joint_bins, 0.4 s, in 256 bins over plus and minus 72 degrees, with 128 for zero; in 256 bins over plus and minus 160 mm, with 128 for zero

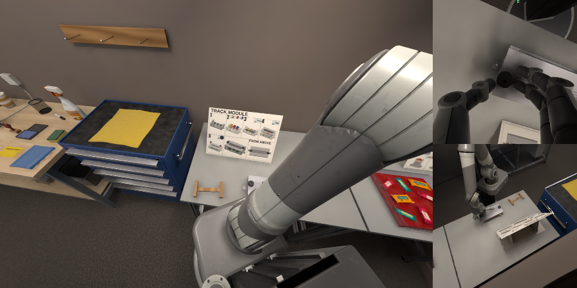R joints 88 10 16 140 -15 34 -154, 163 -319 85, 0 0 -100, 19 98 0, 34, tips 0 -30 176, 30 27 178, 0 28 178, -30 124 157. Torso joints 774. Base. Camera 12 131 787, 59 -21 -78, -34 -94 0

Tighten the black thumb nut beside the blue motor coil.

127 128 127 128 129 129 132 10 128 138 128 128 118 128 128 117 128 128 128 128 128 128 128 128
